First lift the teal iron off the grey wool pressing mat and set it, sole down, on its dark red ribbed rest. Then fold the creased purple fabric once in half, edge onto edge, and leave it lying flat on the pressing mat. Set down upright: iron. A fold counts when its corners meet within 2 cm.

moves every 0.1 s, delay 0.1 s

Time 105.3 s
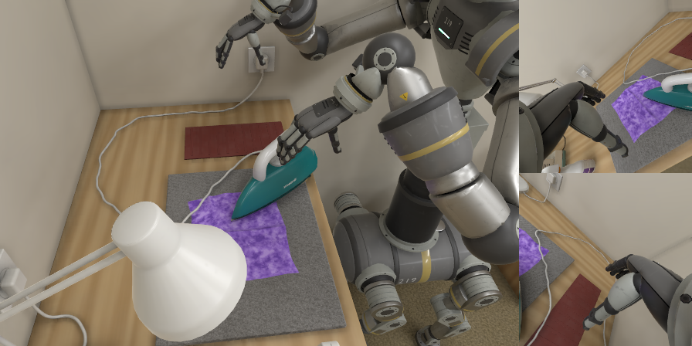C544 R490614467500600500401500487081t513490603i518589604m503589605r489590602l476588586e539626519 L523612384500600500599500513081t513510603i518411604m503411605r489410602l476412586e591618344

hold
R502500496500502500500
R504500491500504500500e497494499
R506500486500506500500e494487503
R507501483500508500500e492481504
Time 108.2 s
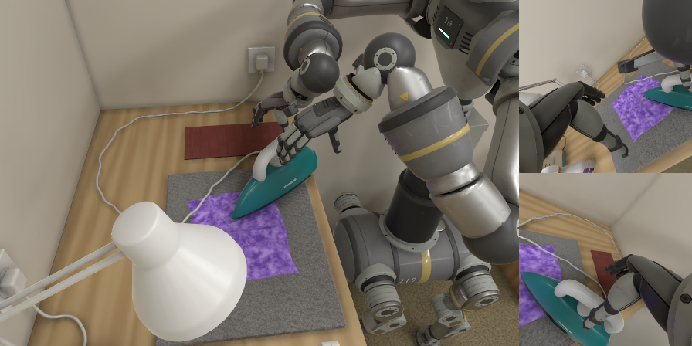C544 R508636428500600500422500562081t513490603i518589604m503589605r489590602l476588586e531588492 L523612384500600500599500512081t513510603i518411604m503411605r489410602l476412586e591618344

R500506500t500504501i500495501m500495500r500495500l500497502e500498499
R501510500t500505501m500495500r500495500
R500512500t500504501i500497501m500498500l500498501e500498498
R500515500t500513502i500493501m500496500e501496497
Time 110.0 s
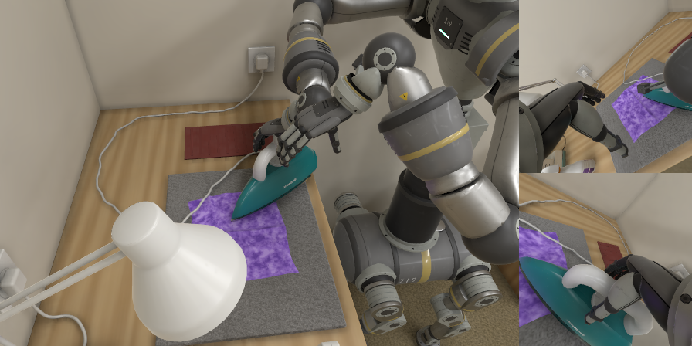C544 R508654429500600500422500563074t513496605i518582605m503582605r490583602l476584588e532591491 L523612384500600500599500512081t513510603i518411604m503411605r489410602l476412586e591618344

Ri500495500m500495500r500495500
Rt500502499i500496500m500495500r500495500l500498501
Rt500502499i500495500m500495500r500495500l500498501
Rt500503500i500495500m500495500r500495500l500497501
Rt500505500i500496500m500495500r500495500l500496502
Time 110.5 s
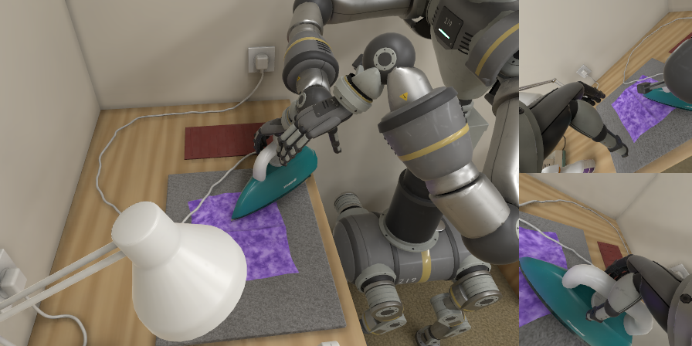C544 R508654429500600500422500563063t513500604i518575605m503575605r490576602l476581589e532591491 L523612384500600500599500512081t513510603i518411604m503411605r489410602l476412586e591618344

Rt500505500i500495500m500495500r500495500
Rt500504500i500495500m500495500r500495500l500496501
Rt500505500i500495500m500495500r500495500l501493501
Rt500505500i500495500m500495500r500495500l500493501
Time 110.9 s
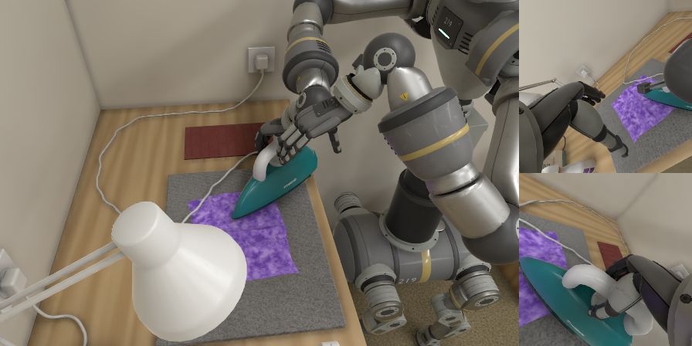C544 R508654429500600500422500563051t513505604i518569605m504569605r490570602l476576591e532591491 L523612384500600500599500513081t513510603i518411604m503411605r489410602l476412586e591618344

Rt500505500i500495500m500495500r500495500l500494500
Rt500505500i500495500m500495500r500495500l500496500
Rt500505500i500495500m500495500r500495500l500496500
Rt500504500i500495500m500495500r500495500l500495500
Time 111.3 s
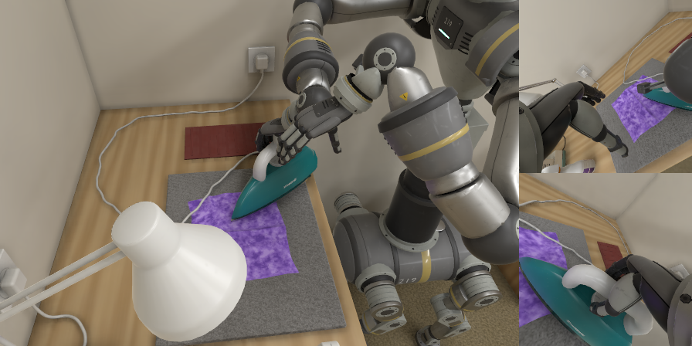C544 R508654429500600500422500563038t513512605i517562605m504562605r490563602l477567592e532591491 L523612384500600500599500512081t513510603i518411604m503411605r489410602l476412586e591618344

Rt500505500i500495500m500495500r500495500
Rt500505500i500494500m500495500r500495500l500496500
Rt500505500i500494500m500495500r500495500l500495500
Rt500505500i500494500m500495500r500495500l500495500
